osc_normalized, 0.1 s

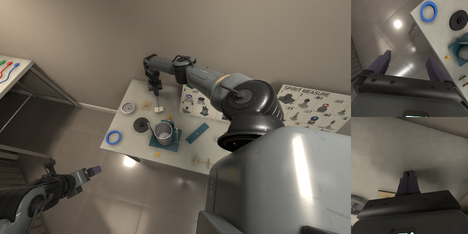R 446 -616 13, 0 0 -100, -92 -39 0, 4. L 540 -7 239, 15 -23 -96, -75 -66 4, 94. Camera 174 -61 850, 10 -43 -90, -97 -22 0

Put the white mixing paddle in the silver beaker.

[0.001, 0.000, 0.088, 0.000, 0.000, 0.000, 1.00, 0.000, 0.000, 0.000, 0.000, 0.000, 0.000, -1.00]
